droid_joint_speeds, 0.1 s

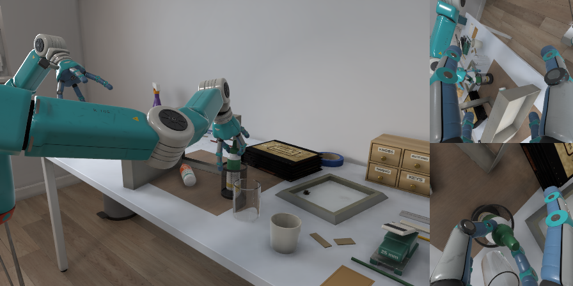R joints 70 29 -38 55 -133 78 -66, 703 -223 145, 45 4 -89, 8 -100 0, 21, tips 0 -17 123, 76 0 122, 0 17 123, -75 0 122. L joints 55 46 -20 120 -85 80 -122, 408 90 310, 9 -77 -64, -95 13 -29, 126, tips 0 73 123, 73 0 123, 0 -73 123, -73 0 123. Torso joints 380. Camera -26 -837 464, 69 66 -29, 69 -72 0

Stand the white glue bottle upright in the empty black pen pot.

[-0.06, -0.02, -0.03, -0.02, -0.02, -0.08, 0.00, 0.95, 0.000, 0.000, 0.000, 0.000, 0.000, 0.000, 0.000, 0.000, 0.000, 0.000, 0.000, 0.000, 0.00, 0.00, 0.00, 0.00, 0.00, 0.00, 0.00, 0.00, 0.000, 0.000, 0.000, 0.000, 0.000, 0.000, 0.000, 0.000, 0.000, 0.000, 0.000, 0.000, 0.000]
